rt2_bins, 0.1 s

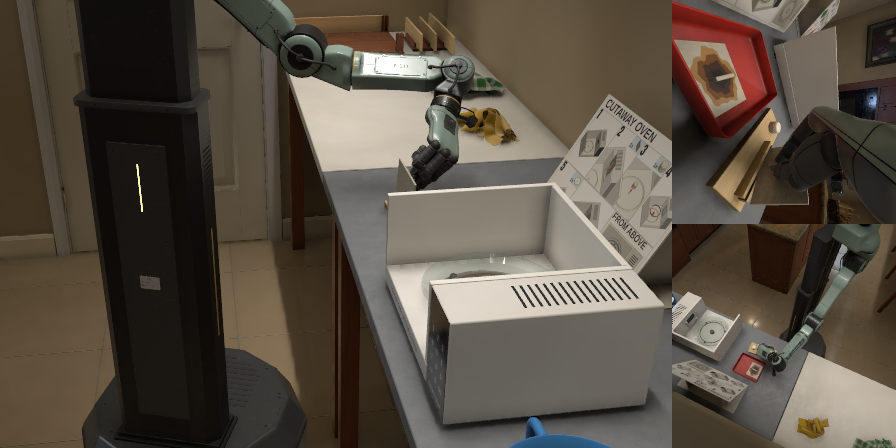R -29 -560 40, -28 58 -77, -90 -44 0, 0, tips 19 45 148, 23 63 150, 8 52 84, -14 49 75. Base. Camera -1751 -737 821, 87 18 -45, 20 -98 0

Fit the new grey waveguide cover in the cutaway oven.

0 128 129 134 128 128 128 255 128 128 128 128 128 128 128 128 127 128 128 127 128 128 128
